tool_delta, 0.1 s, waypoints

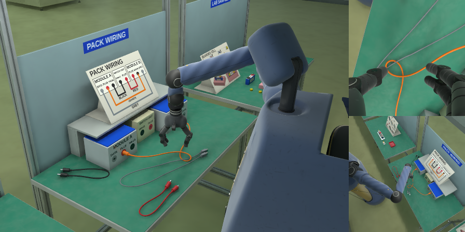R 15 1001 1594, 1 100 9, -98 -1 19, 80, tips 0 -52 177, 15 50 178, -15 50 178. Base. Camera 1124, 0 47 88, 100 -1 0

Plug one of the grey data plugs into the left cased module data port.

R481446519504501533501t500501500i500500500m500500500 B500500500
